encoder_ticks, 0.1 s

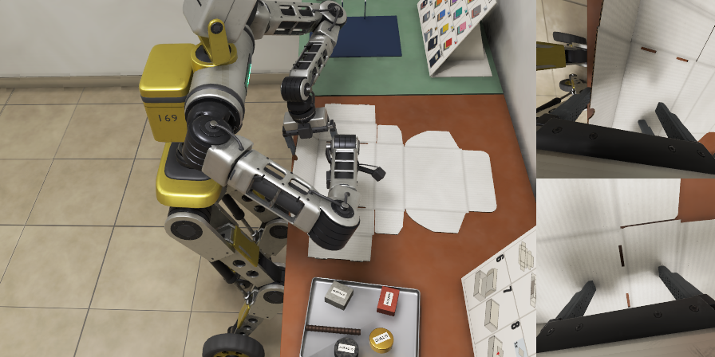R joints 69 28 -101 112 -116 78 -94, 331 -66 15, 1 0 -100, 4 -100 0, 110. L joints 67 34 -103 140 46 -93 15, 252 91 66, 22 -1 -98, 97 -6 22, 110. Torso joints 387. Base. Camera 298 -1066 1221, -11 67 -74, 99 8 -7
2836,2369,895,3320,730,2935,979,110,2811,2429,875,3643,2572,995,2224,110,387,0,0,2048

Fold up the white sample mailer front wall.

2826,2368,886,3309,722,2924,971,110,2834,2435,903,3634,2607,998,2205,110,386,0,0,2048
